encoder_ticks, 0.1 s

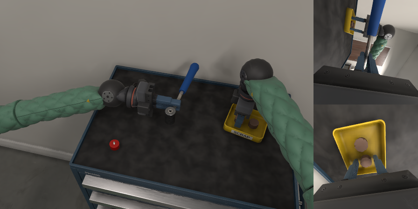R joints 81 58 -81 93 -95 91 -54, 830 -432 28, 0 0 -100, -100 3 0, 44. L joints 54 22 -62 105 -87 23 58, 731 -235 123, 14 -99 0, 0 0 100, 10. Torso joints 687. Camera 177 -386 817, 59 23 -77, 36 -93 0
2970,2706,1129,3104,967,3088,1438,44,2657,2294,1348,3245,1058,2305,2707,10,687

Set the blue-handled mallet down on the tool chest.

2970,2706,1129,3103,967,3088,1438,50,2656,2293,1350,3246,1059,2304,2699,0,687
